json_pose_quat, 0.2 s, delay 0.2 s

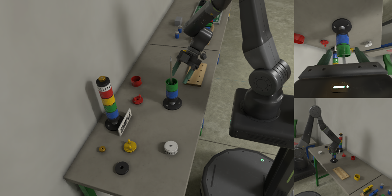R 441 -54 147, 37 59 -72, -85 53 0, 76. Base. Camera 200 856 911, 31 -66 -69, -94 -33 -10
{"arm": {"position": [0.441, -0.054, 0.147], "rotation": [0.327, -0.449, 0.811, 0.182], "gripper": 0.076}, "base": [0.000, 0.000, 0.000]}

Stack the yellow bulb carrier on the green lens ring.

{"arm": {"position": [0.439, -0.058, 0.148], "rotation": [0.326, -0.450, 0.811, 0.182]}}
